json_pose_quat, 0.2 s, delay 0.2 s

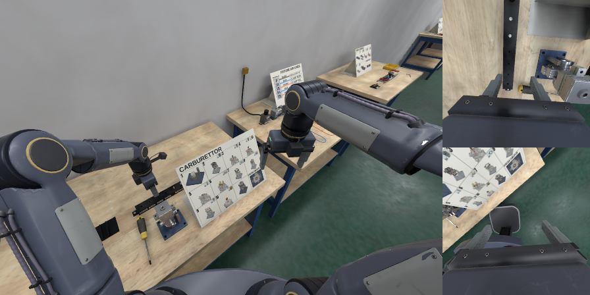R 391 -214 369, 0 0 -100, 0 -100 0, 110. L 484 265 137, 0 -1 -100, -84 -55 1, 61. Base. Camera 55 -5 771, 72 -5 -69, -6 -100 0
{"right": {"position": [0.391, -0.214, 0.369], "rotation": [0.000, -1.000, 0.001, 0.000], "gripper": 0.110}, "left": {"position": [0.484, 0.265, 0.137], "rotation": [0.003, 0.880, -0.475, 0.000], "gripper": 0.061}, "base": [0.000, 0.000, 0.000]}

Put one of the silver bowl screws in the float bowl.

{"left": {"position": [0.506, 0.275, 0.103], "rotation": [0.001, 0.880, -0.475, 0.002]}}
